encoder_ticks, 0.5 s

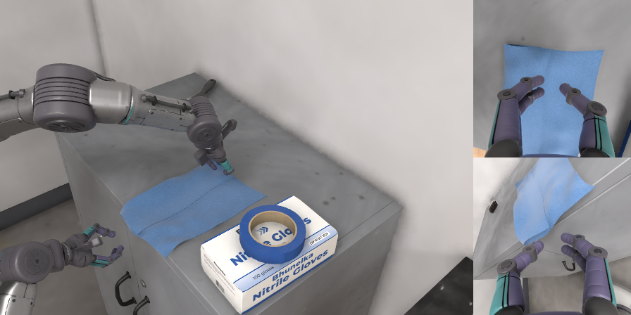R joints 38 11 105 123 10 66 -13, 261 125 31, 48 73 -49, 46 -69 -56, 18, tips 0 -15 96, 8 15 97, -8 14 96. L joints 120 -15 -37 77 26 -42 116, 433 308 71, 14 38 -91, 78 -62 -14, 16, tips 0 14 96, 8 -14 97, -8 -13 97. Torso joints 338. Camera 533 -398 662, -8 78 -62, 99 10 1
2484,2179,3248,3453,2163,2798,1896,18,0,-15,96,8,15,97,-8,14,96,3414,1881,1623,2924,2346,1569,3370,16,0,14,96,8,-14,97,-8,-13,97,338

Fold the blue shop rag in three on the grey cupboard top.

2472,2183,3269,3448,2179,2797,1924,30,0,-21,96,8,20,97,-8,20,96,3441,1883,1649,2961,2354,1567,3347,34,0,25,96,8,-24,97,-8,-24,97,338
